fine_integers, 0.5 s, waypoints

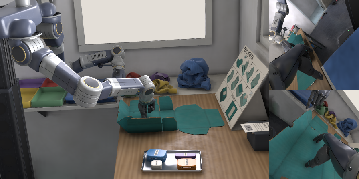R 515 -12 16, 1 2 -100, -1 100 2, 89, tips 16 -6 125, 24 98 125, 6 98 125, -10 40 66, -21 39 60. L 388 220 43, 15 -12 -98, 19 98 -9, 68, tips 15 10 124, 15 -103 125, 6 -44 74, -10 -40 66, -22 -39 60. Base. Camera 538 -1770 810, -3 94 -34, 100 1 -6
51452,-1233,1640,-149,31323,264,8871,1563,-553,12453,2385,9816,12520,624,9819,12517,-968,3993,6563,-2140,3920,5974,38760,21955,4315,2688,29666,-1631,6784,1525,958,12375,1527,-10279,12458,623,-4372,7412,-986,-4026,6596,-2151,-3921,5968,0,0,0

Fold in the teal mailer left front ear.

51422,-1379,1314,-176,31365,74,8874,1357,-443,12357,2329,9850,12503,628,9924,12635,-972,4009,6562,-2121,3920,5975,40065,22160,3226,2651,29805,-1173,6769,1554,887,12368,1522,-10261,12463,624,-4373,7419,-991,-4028,6603,-2129,-3922,5973,-2,14,2
